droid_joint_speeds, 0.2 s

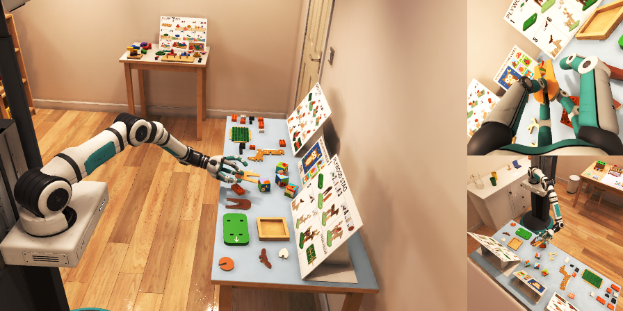R joints -60 75 60 -95 70 -33, 631 524 103, 96 -21 -19, -13 25 -96, 9, tips 0 -8 146, 49 -16 147, 8 14 148, -8 10 151, -49 -16 147. Torso joints 644. Base. Camera 582 -864 1048, 1 85 -52, 100 2 5

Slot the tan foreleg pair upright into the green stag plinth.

[0.29, -0.18, -0.21, 0.79, -0.12, -0.21, 1.00, 0.000, 0.010, -0.004, 0.000, 0.000, 0.000, 0.000, 0.000, 0.000, 0.000, 0.000, 0.000, 0.000, 0.000, 0.000, 0.000, 0.000, 0.000, 0.00]
